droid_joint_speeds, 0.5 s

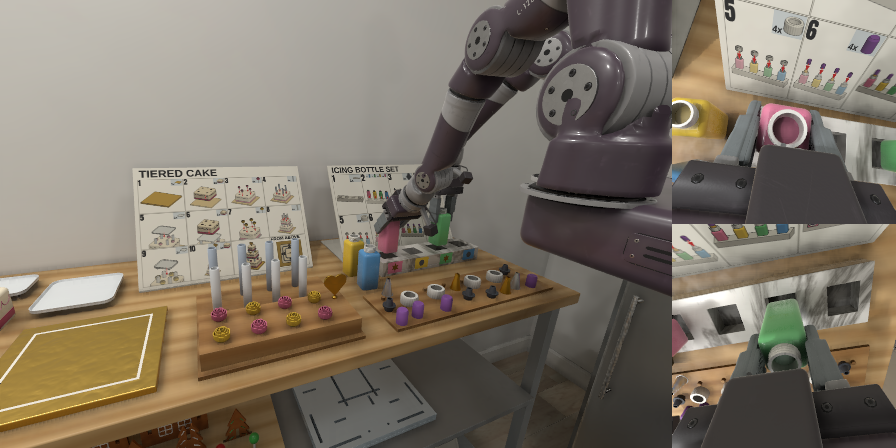R joints -18 53 16 69 0 42 17, 533 -37 136, 0 0 -100, 3 -100 0, 44. L joints -9 11 90 54 -156 19 165, 542 141 122, 69 2 -72, 3 -100 0, 48. Torso joints 836. Base. Camera -160 608 376, 87 -39 -29, -40 -92 3

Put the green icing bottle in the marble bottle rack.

[0.00, 0.08, 0.03, -0.03, 0.00, -0.08, 0.00, 0.65, 0.01, 0.16, -0.02, -0.04, -0.12, 0.09, 0.12, 0.59, 0.003, 0.000, 0.000, 0.000]
